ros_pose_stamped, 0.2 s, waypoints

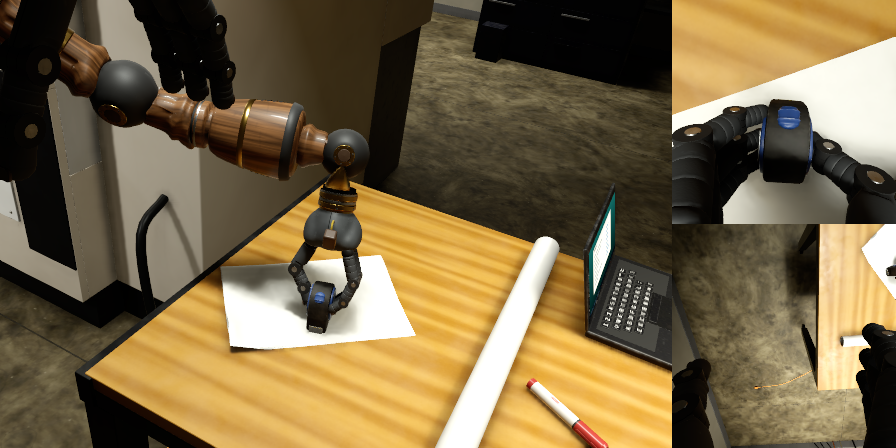R 679 41 515, 0 0 -100, 0 100 0, 126, tips 0 -75 145, 23 74 147, 0 74 147, -23 74 147. L 626 470 44, 11 -35 -93, -95 -31 0, 27, tips 0 24 145, 23 -21 146, 0 -21 146, -23 -21 146. Camera 957 -217 672, -36 76 -54, 88 47 9
right_pose: {position: {x: 0.6794, y: 0.0412, z: 0.5154}, orientation: {x: 0.000, y: -1.000, z: 0.000, w: 0.000}}
right_gripper: {position: 0.1261}
right_thumb: {thumb_x: 0.0000, thumb_y: -0.0753, thumb_z: 0.1451}
right_index: {index_x: 0.0230, index_y: 0.0736, index_z: 0.1467}
right_middle: {middle_x: 0.0000, middle_y: 0.0736, middle_z: 0.1467}
right_ring: {ring_x: -0.0230, ring_y: 0.0736, ring_z: 0.1467}
left_pose: {position: {x: 0.6255, y: 0.4700, z: 0.0437}, orientation: {x: 0.795, y: -0.577, z: 0.152, w: 0.110}}
left_gripper: {position: 0.0266}
left_thumb: {thumb_x: 0.0000, thumb_y: 0.0236, thumb_z: 0.1447}
left_index: {index_x: 0.0230, index_y: -0.0206, index_z: 0.1462}
left_middle: {middle_x: 0.0000, middle_y: -0.0207, middle_z: 0.1465}
left_ring: {ring_x: -0.0230, ring_y: -0.0208, ring_z: 0.1464}

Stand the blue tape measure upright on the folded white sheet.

right_pose: {position: {x: 0.6792, y: 0.0412, z: 0.5156}, orientation: {x: 0.000, y: -1.000, z: 0.000, w: 0.000}}
left_pose: {position: {x: 0.6258, y: 0.4699, z: 0.0439}, orientation: {x: 0.795, y: -0.577, z: 0.153, w: 0.110}}
left_gripper: {position: 0.0116}
left_thumb: {thumb_x: 0.0000, thumb_y: 0.0136, thumb_z: 0.1417}
left_index: {index_x: 0.0230, index_y: -0.0156, index_z: 0.1452}
left_middle: {middle_x: 0.0000, middle_y: -0.0146, middle_z: 0.1455}
left_ring: {ring_x: -0.0230, ring_y: -0.0158, ring_z: 0.1454}
